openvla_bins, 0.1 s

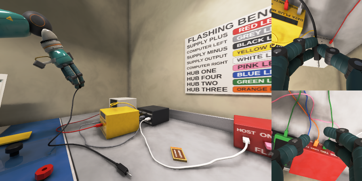R 361 -25 78, 0 100 0, -92 0 40, 21, tips 0 -19 146, 12 19 147, -12 19 147. L -263 -27 410, 31 85 42, -81 1 58, 1, tips 0 9 144, 12 -7 145, -12 -11 147. Base. Head 36 0. Camera 189, 0 -100 0

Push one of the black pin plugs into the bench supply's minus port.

128 128 128 128 128 128 43 128 128 128 128 128 128 128 128 128 123 139 135 123 127 132 0 128 128 128 128 128 128 128 128 128 128 128 128 128 128
